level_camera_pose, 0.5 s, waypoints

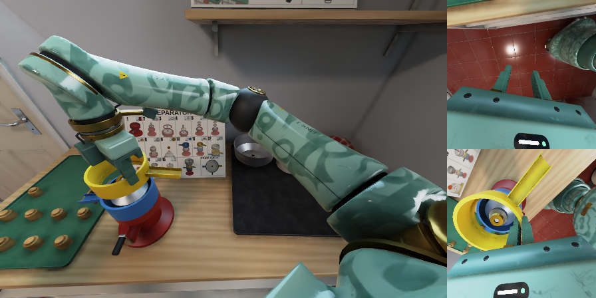R -209 257 226, 1 100 -1, 83 -1 -56, 5. L -524 386 -21, 0 100 0, 95 0 -32, 42. Base. Head -32 38. Camera 514, 0 61 79, 100 0 0
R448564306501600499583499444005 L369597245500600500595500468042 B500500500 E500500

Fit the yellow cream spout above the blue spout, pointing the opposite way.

R448571306500600499583499444000
